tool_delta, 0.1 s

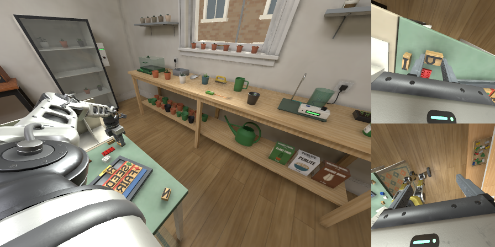R 439 133 -101, 0 100 0, 77 0 -64, 110. L -394 528 539, 0 100 0, 84 0 -54, 41. Base. Head 40 36. Camera 1374, 0 59 81, 100 0 0

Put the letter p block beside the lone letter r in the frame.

L500500490500500500460 B500500500
